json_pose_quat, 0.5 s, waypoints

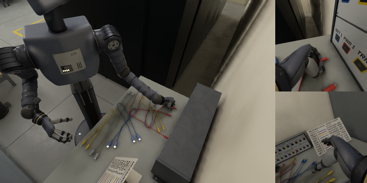R 314 -115 242, 22 86 -46, 97 -14 20, 96, tips 15 -12 123, 21 106 124, 4 106 125, -13 107 122, -28 104 102. L 333 589 -2, 45 30 -84, 56 -83 0, 0, tips 17 -36 106, 19 -56 108, 7 -44 68, -10 -41 61, -21 -40 55. Base. Camera 777 26 979, -56 30 -77, 44 90 3
{"right": {"position": [0.314, -0.115, 0.242], "rotation": [0.272, -0.611, -0.597, -0.443], "gripper": 0.096, "thumb": [0.015, -0.012, 0.123], "index": [0.021, 0.106, 0.124], "middle": [0.004, 0.106, 0.125], "ring": [-0.013, 0.107, 0.122], "little": [-0.028, 0.104, 0.102]}, "left": {"position": [0.333, 0.589, -0.002], "rotation": [0.082, -0.917, -0.280, -0.271], "gripper": 0.000, "thumb": [0.017, -0.036, 0.106], "index": [0.019, -0.056, 0.108], "middle": [0.007, -0.044, 0.068], "ring": [-0.010, -0.041, 0.061], "little": [-0.021, -0.040, 0.055]}, "base": [0.000, 0.000, 0.000]}

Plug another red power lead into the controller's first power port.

{"right": {"position": [0.315, -0.116, 0.241], "rotation": [0.267, -0.609, -0.601, -0.443]}, "left": {"position": [0.331, 0.584, 0.033], "thumb": [0.018, -0.046, 0.100], "index": [0.021, -0.044, 0.101], "middle": [0.007, -0.044, 0.064], "ring": [-0.010, -0.042, 0.056], "little": [-0.021, -0.041, 0.052]}}
